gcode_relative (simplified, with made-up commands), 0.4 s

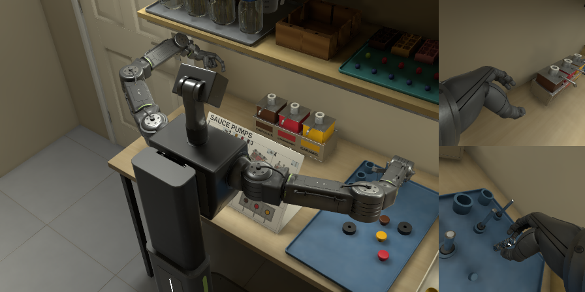R 554 -470 67, 0 0 -100, 98 18 0, 31, tips 13 17 105, 20 62 106, 5 61 105, -9 34 55, -18 33 50. L 580 358 244, -16 -62 -77, -97 25 0, 49, tips 13 -8 104, 20 -70 106, 5 -70 106, -8 -34 55, -18 -33 50. Base. Camera -767 -805 1391, 56 50 -66, 62 -78 -6

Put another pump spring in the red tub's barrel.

T1 G91 G1 X0.0 Y0.0 Z0.0 A0.0 B0.0 C0.0 S18.4
T1 M100 (thumb) -0.1 7.2 0.0
T1 M100 (index) 0.0 -9.0 0.1
T1 M100 (middle) 0.0 -6.6 0.0
T2 G91 G1 X0.0 Y0.0 Z0.0 A0.0 B0.0 C0.0 S48.8
